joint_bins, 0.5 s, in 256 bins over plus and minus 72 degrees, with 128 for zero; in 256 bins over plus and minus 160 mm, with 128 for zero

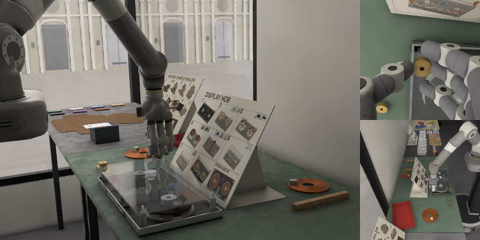R joints -52 47 -26 107 25 40 78, 508 273 936, 0 1 -100, 8 -100 -1, 22, tips 0 -20 175, 30 10 175, 0 25 179, -30 11 175. Torso joints 896. Base. Camera 143 -1006 1292, 33 93 -19, 94 -34 -4

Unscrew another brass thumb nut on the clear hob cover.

149 123 154 127 95 121 49 11 128 126 128 128 128 128 128 128 127 128 129 128 128 128 128 128
